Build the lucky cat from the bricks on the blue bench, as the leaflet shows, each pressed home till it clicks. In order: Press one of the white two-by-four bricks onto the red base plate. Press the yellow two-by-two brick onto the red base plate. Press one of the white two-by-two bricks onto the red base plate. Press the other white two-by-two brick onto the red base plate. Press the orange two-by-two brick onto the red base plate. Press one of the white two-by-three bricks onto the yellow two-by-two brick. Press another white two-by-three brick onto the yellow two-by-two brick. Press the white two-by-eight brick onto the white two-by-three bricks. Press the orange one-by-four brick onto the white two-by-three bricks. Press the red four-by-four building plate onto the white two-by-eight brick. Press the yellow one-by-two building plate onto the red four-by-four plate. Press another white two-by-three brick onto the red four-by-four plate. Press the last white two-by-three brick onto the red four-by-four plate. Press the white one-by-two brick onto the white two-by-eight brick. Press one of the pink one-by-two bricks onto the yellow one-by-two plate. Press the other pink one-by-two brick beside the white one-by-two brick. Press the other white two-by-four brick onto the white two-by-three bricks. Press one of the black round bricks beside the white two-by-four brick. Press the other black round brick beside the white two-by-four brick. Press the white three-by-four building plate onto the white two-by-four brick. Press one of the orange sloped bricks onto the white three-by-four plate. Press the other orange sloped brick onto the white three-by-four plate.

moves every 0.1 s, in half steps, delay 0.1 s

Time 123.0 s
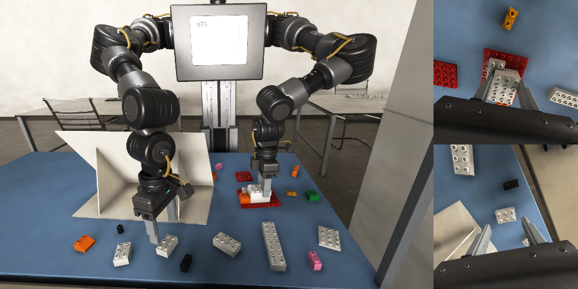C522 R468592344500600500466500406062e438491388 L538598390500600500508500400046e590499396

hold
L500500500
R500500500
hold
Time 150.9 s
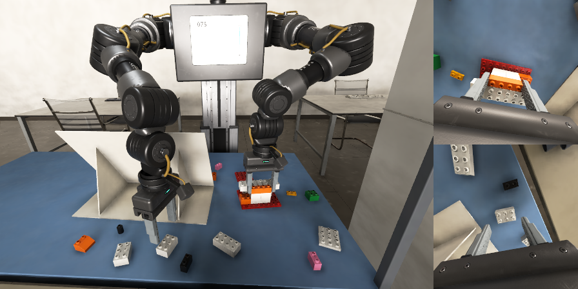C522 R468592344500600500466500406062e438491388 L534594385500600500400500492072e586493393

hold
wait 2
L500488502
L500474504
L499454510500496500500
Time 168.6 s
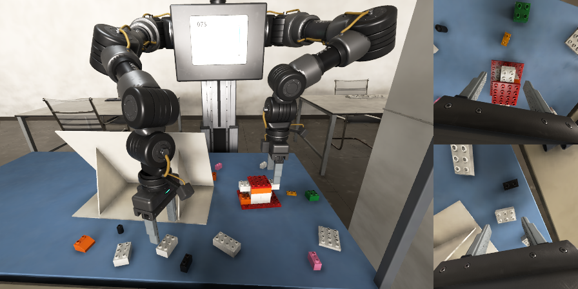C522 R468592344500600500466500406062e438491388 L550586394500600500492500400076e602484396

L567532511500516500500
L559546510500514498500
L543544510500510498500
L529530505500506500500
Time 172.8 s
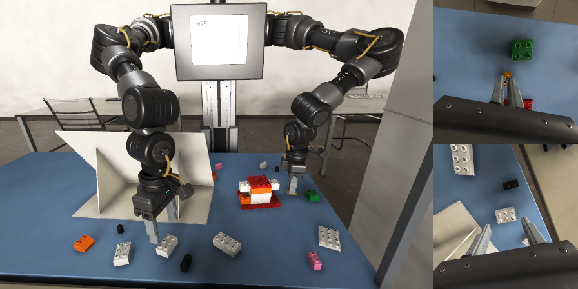C522 R468592344500600500466500406062e438491388 L564603397500600500482500402009e611496403

L484440502502494500500e494456484
L472438501502492500500e486458483
L464440502500490500500e476464482
L454452501500486500500
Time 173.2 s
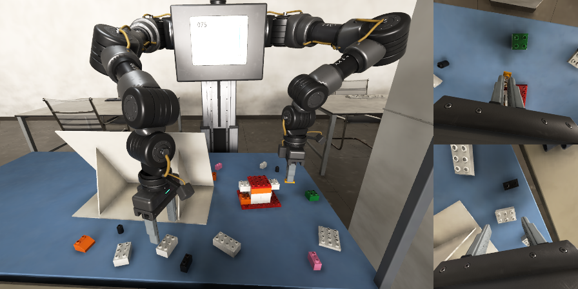C522 R468591344500600500465500406062e438491388 L560590397500600500486500401009e611487400

L446468501502484500500
L436478500502484500500
L430486503500482500500
L428492503500482500500
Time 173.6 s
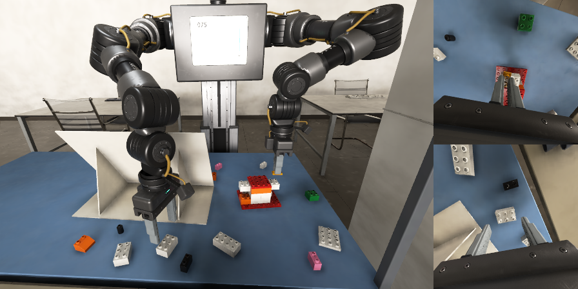C522 R468592344500600500466500406062e438491388 L548584397500600501498501400009e602484396

L432496503500484500500
L446500501500490500500
L464504502e461502492
L482504502
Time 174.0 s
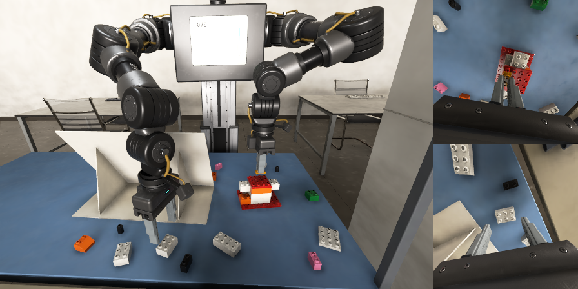C522 R468592344500600500466500406062e438491388 L534583398500600500508500400009e587485392

L494502501
hold
hold
hold
L500504500
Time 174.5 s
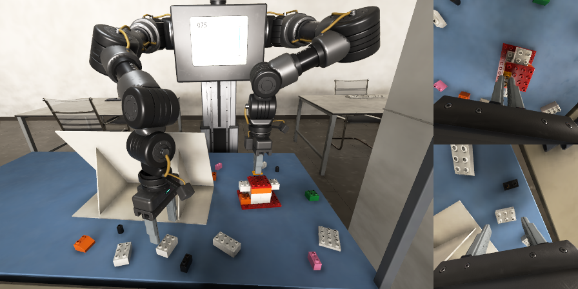C522 R468592344500600500466500406062e438491388 L533584398500600500508500400009e586485392

L500508498
L500508498
hold
hold
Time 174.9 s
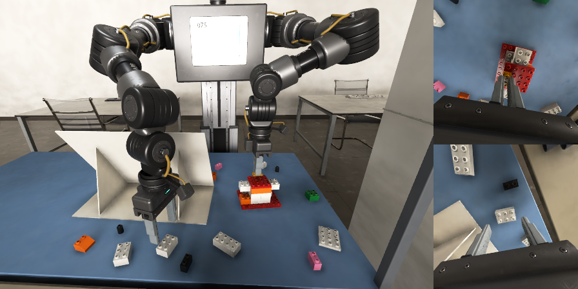C522 R468592344500600500466500406062e438491388 L533585397500600500508500400009e586486392

hold
L500500502
L502502502
L502504500
L500506500
L500506500
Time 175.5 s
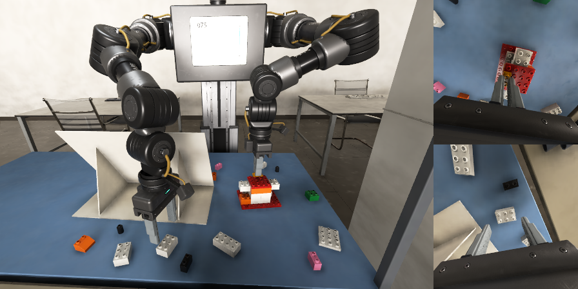C522 R468592344500600500466500406062e438491388 L533585397500600500508500400009e586486392

L500504500
L500504500
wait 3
L500502500
L498500500
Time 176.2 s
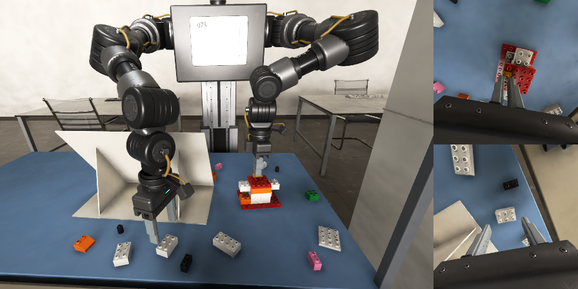C522 R468592344500600500466500406062e438491388 L533586398500600500508500400009e586487392

hold
hold
L500500498
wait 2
L498500500
hold
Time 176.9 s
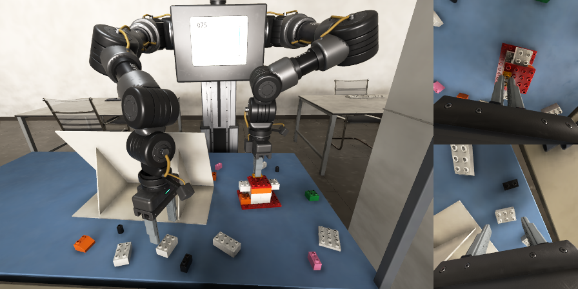C522 R468592344500600500466500406062e438491388 L533586397500600500508500400009e586487392

hold
L500500500
L500504500
L500508500
L500510500
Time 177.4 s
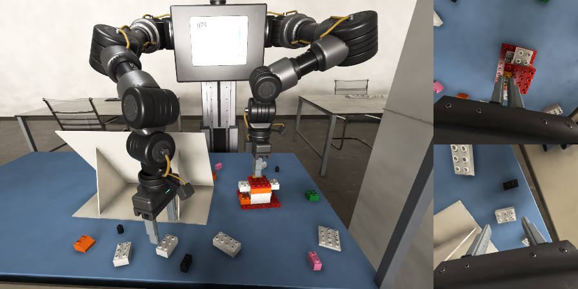C522 R468592344500600500466500406062e438491388 L533586397500600500508500400009e586487392

L500512500
hold
hold
L500510500
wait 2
L500500498
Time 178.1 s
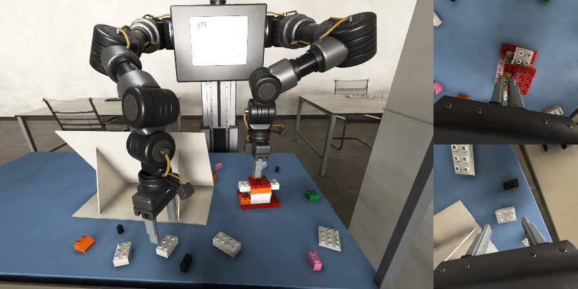C522 R468592344500600500466500406062e438491388 L533587397500600500508500400009e586488392

hold
hold
hold
hold
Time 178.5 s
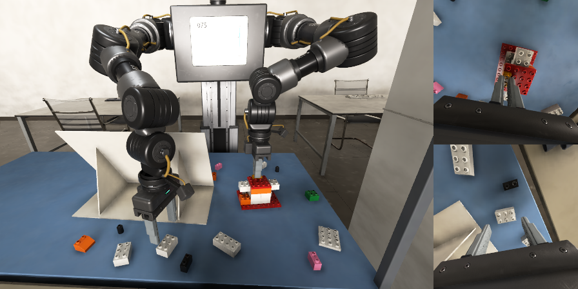C522 R468592344500600500466500406062e438491388 L533587397500600500508500400009e586488392

L500500502500500500513
hold
hold
hold
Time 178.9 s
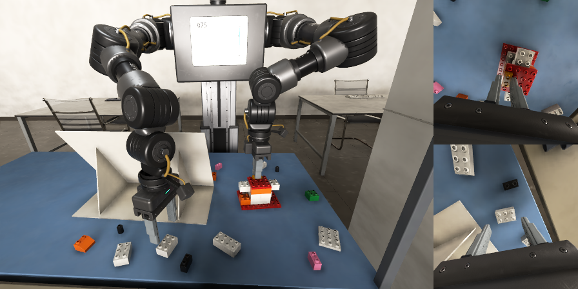C522 R468592344500600500466500406062e438491388 L533587397500600500508500400022e586488392

hold
hold
L500486500500500500525
L500474504
L510474521500510500500
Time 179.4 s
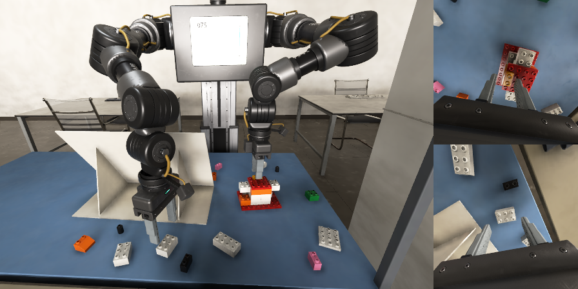C522 R468592344500600500466500406062e438491388 L533584397500600500508500400047e586486392

L520482544500520500500
L528492556498526500500
L532500561498530500500
L533504565500532500500
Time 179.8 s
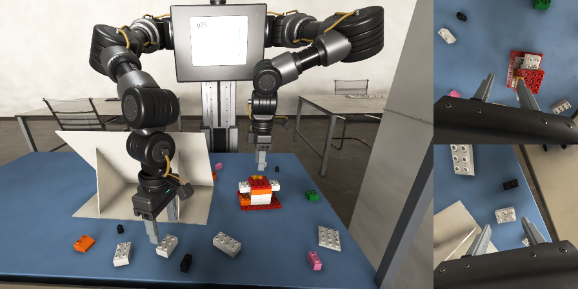C522 R468592344500600500466500406062e438491388 L538582408500600499490499401047e590486392

L533506565502532498500
L526512562500532498500e500516502
L520518558500532500500e494524505
L516520561500532500500e490532505
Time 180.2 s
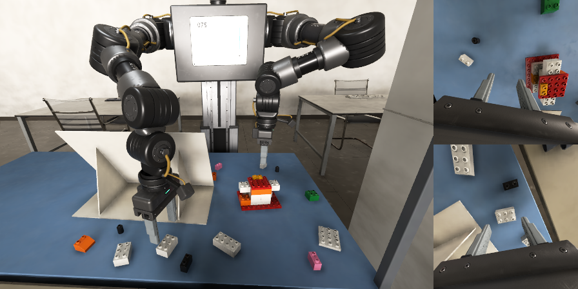C522 R468592344500600500466500406062e438491388 L543584420500600499469499405047e591488393

L514520563502532500500e486538505
L516520565500532500500e482540506
L518520564500532500500
L516520565500532500500
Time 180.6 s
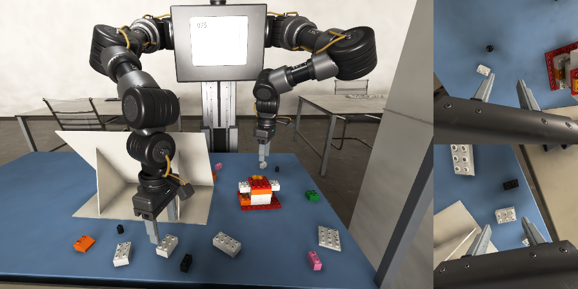C522 R468592344500600500466500406062e438491388 L547588433500600499448499415047e589496394

L516522561500530500500
L513518549500524500500
L510512535500518500500
L504506518
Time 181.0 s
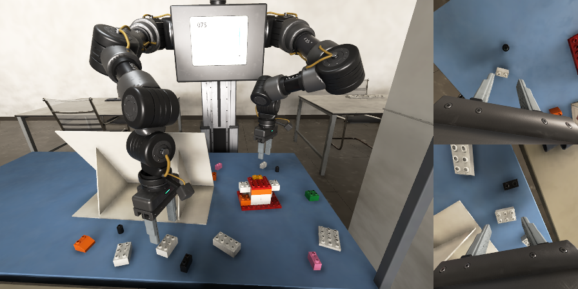C522 R468592344500600500466500406062e438491388 L550592445499600499431499428047e584507397

hold
hold
hold
R500508500
R500518500 L500500500
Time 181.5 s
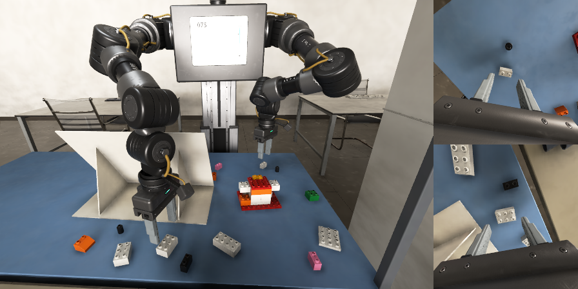C522 R468592344500600500466500406062e438491388 L550593446499600499430499428047e583507397

R500528500500502500500
R500534500
R500536500500502500500
R502534500
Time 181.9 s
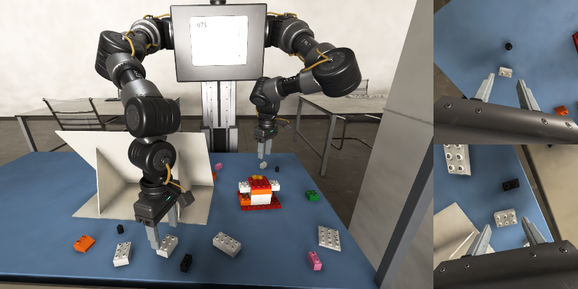C522 R468597344500600500465500406062e441495389 L550593446499600499430499428047e583507397

R502528500
R500520500
R500510498
R500502498
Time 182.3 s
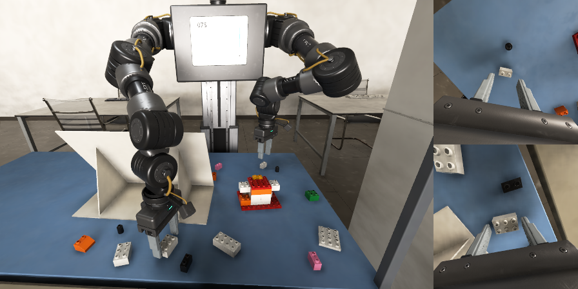C522 R468603344500600500464500407062e445501391 L550593446499600499430499428047e583507397

hold
hold
R498500502500500500460
R496498502500500500460
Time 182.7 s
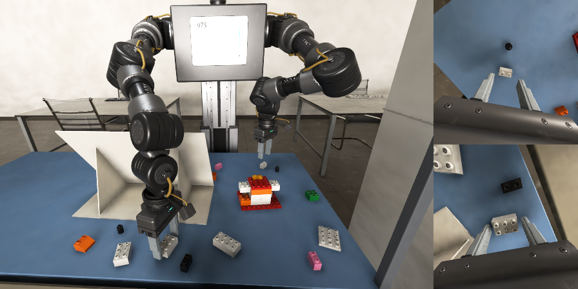C522 R468603344500600500464500407062e445501391 L550593446499600499430499428047e583507397

R498498502500500500460
R500500502500500500460
R500500502500500500490
R500500500500500500490
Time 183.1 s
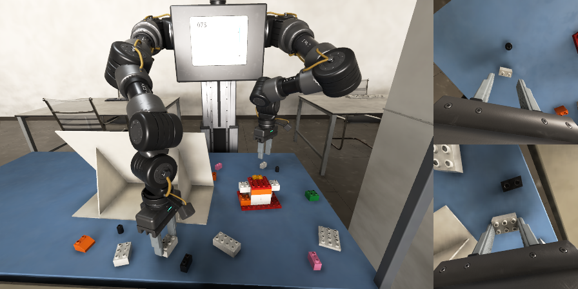C522 R468603344500600500464500407046e444500391 L550593446499600499430499428047e583507397

R500500500500500500490
hold
hold
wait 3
R500482500
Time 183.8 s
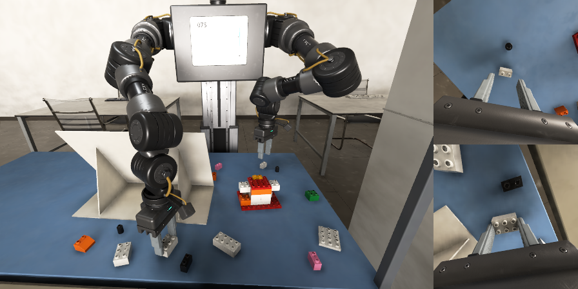C522 R468603344500600500464500407046e444501391 L550593446499600499430499428047e583507397

R502462500
R512448497
R528448499500496500500
R548454497500492500500
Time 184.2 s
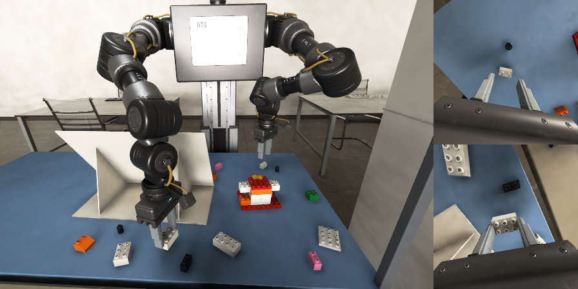C522 R469595344500600500464500407046e441495389 L550593446499600499430499428047e583507397

R564462496500490500500
R570468495500490502500
R572468493500490502500
R570472497500490500500
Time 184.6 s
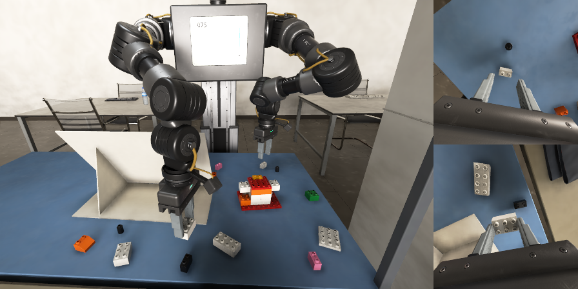C522 R483587343500600500471500404046e450490389 L550593446499600499430499428047e583507397

R571478505500490500500
R569482511500490500500
R572484515498490500500
R572484519498490500500
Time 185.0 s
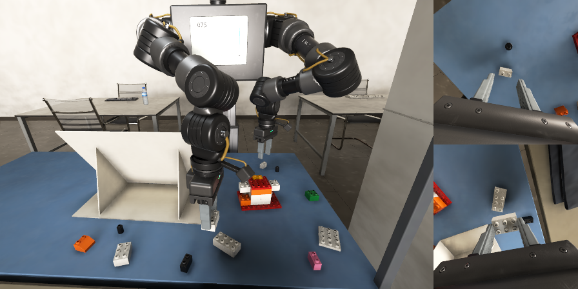C522 R497583344500600500478500402046e465489392 L550593446499600499430499428047e583507397

R569486527500490500500
R564484538500492500500
R559482548500492500500
R553482553500490500500
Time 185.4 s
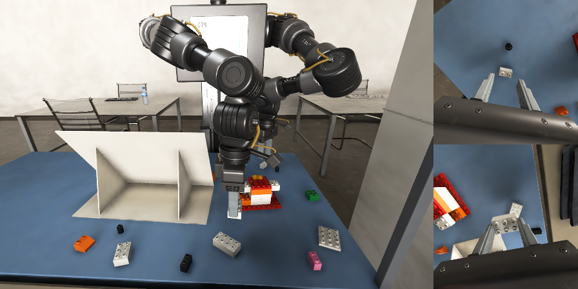C522 R513579353499600499486499401046e475485394 L550593446499600499430499428047e583507397

R552488555502490498500
R548492560502490498500
R545494564500490500500
R543496566500488500500
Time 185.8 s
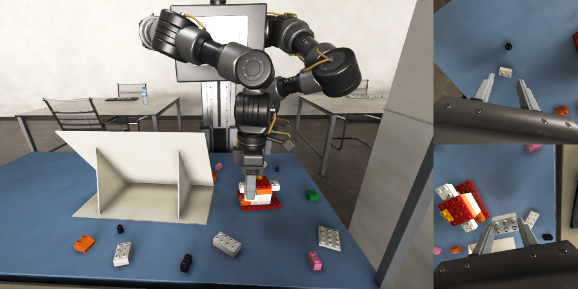C522 R524577365500600499493499400046e476483394 L550593446499600499430499428047e583507397

R541496566500488500500
R541496566502488500500
R541498566502488500500
R536508563500488500500
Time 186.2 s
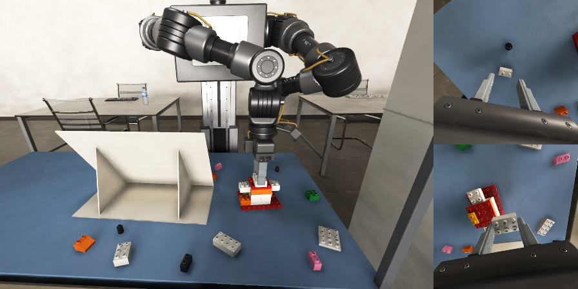C522 R531576377500600499501499400046e478482395 L550593446499600499430499428047e583507397

R530518559500490500500
R521522548500494500500
R513520533500496500500
R508512517
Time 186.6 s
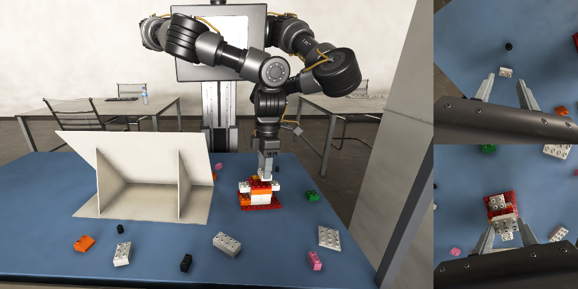C522 R537580389500600499507499400046e482485398 L550593446499600499430499428047e583507397

hold
hold
hold
R498500496
R499500492500502500500
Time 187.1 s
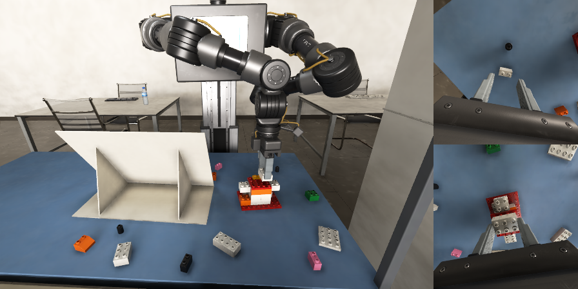C522 R537581390500600499508499400046e483486398 L550593446499600499430499428047e583507397

R499502490
R499504492502502500500
R500506496
R500508498
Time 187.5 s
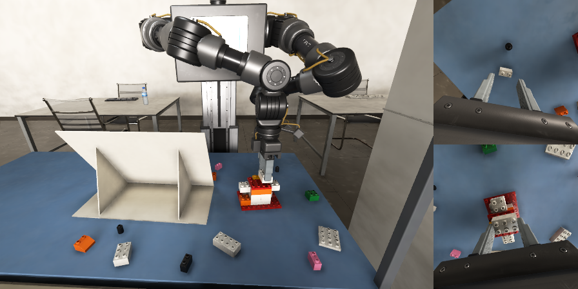C522 R537582388500600500506500400046e483486399 L550593446499600499430499428047e583507397

R500510500
R500510500
hold
hold
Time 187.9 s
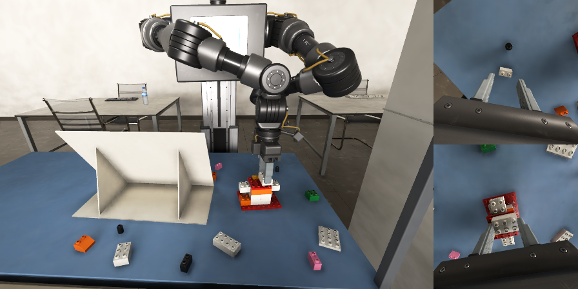C522 R537584388500600500507500400046e484488399 L550593446499600499430499428047e583507397

hold
hold
R498502502
hold
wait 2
